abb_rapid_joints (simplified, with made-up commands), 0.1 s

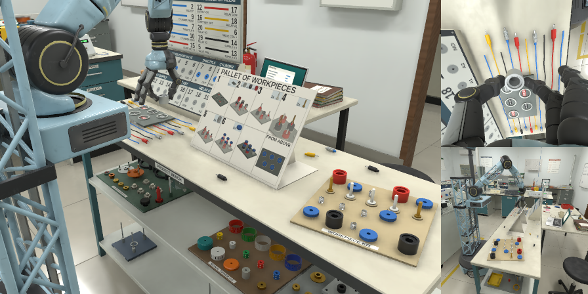R joints 0 46 39 106 -40 44 -99, 624 310 138, -2 -1 -100, -94 34 1, 34, tips 0 -29 176, 30 95 176, 0 28 178, -30 95 176. Torso joints 583. Base. Camera -310 -841 566, 68 62 -41, 67 -74 -1
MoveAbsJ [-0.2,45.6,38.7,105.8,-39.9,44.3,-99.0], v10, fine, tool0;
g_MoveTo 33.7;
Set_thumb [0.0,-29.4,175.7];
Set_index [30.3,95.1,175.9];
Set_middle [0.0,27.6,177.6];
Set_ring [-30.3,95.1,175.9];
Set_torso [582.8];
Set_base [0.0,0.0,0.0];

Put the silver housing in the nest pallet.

MoveAbsJ [-3.7,49.8,38.8,98.3,-40.7,47.1,-101.4], v400, fine, tool0;
g_MoveTo 18.8;
Set_thumb [0.0,-18.2,172.7];
Set_index [30.3,94.7,176.1];
Set_middle [0.0,10.1,172.6];
Set_ring [-30.3,94.7,176.1];
Set_base [0.2,0.0,0.0];
